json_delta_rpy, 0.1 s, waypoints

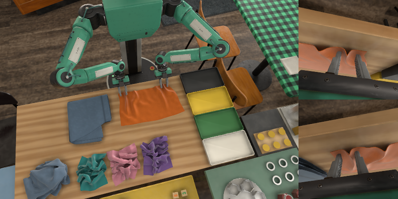R 405 -152 17, 58 0 -82, 0 100 0, 30. L 409 142 17, 58 0 -82, 0 100 0, 33. Base. Camera 1034 -170 1293, -39 13 -91, 25 97 3

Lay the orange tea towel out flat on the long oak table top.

{"right": {"position": {"x": -0.1, "y": -0.1, "z": -3.6}, "rotation": {"roll": 0.4, "pitch": 0.5, "yaw": 0.2}, "grip": 0.21}, "left": {"position": {"x": 0.2, "y": 0.2, "z": -4.6}, "rotation": {"roll": -0.2, "pitch": 0.1, "yaw": -0.6}, "grip": 0.23}, "base": {"forward": 0.4, "left": 0.2, "turn_left": 0.0}}
